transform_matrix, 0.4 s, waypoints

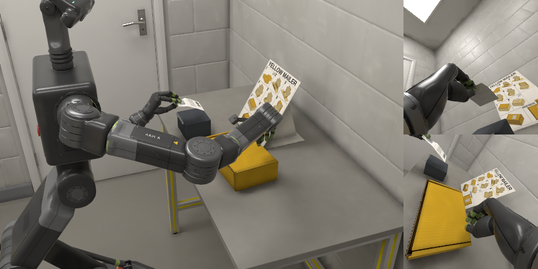R 591 -76 952, 7 19 -98, 36 91 20, 4, tips 15 37 124, 21 56 126, 4 56 125, -12 56 122, -28 58 109. L 392 262 974, 99 5 -10, -10 -1 -99, 0, tips 15 -40 124, 21 -51 126, 3 -52 125, -12 -47 121, -28 -49 109. Base. Camera 24 -1335 1802, 24 82 -51, 96 -29 -3
right matrix: -0.932 0.356 0.067 0.591 0.363 0.912 0.193 -0.076 0.007 0.204 -0.979 0.952; gripper: 0.004; thumb: 0.015 0.037 0.124; index: 0.021 0.056 0.126; middle: 0.004 0.056 0.125; ring: -0.012 0.056 0.122; little: -0.028 0.058 0.109
left matrix: 0.049 -0.101 0.994 0.392 -0.999 -0.008 0.048 0.262 0.003 -0.995 -0.102 0.974; gripper: 0.000; thumb: 0.015 -0.040 0.124; index: 0.021 -0.051 0.126; middle: 0.003 -0.052 0.125; ring: -0.012 -0.047 0.121; little: -0.028 -0.049 0.109
base: 0.000 0.000 0.000

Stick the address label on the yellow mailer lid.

right matrix: -0.932 0.356 0.067 0.591 0.362 0.912 0.193 -0.077 0.007 0.204 -0.979 0.953; gripper: 0.003; thumb: 0.015 0.038 0.124; index: 0.020 0.056 0.126; middle: 0.005 0.056 0.125
left matrix: 0.059 -0.081 0.995 0.414 -0.998 -0.010 0.058 0.203 0.005 -0.997 -0.081 0.984; thumb: 0.017 -0.052 0.120; index: 0.020 -0.043 0.123; middle: 0.004 -0.049 0.123; ring: -0.013 -0.047 0.121
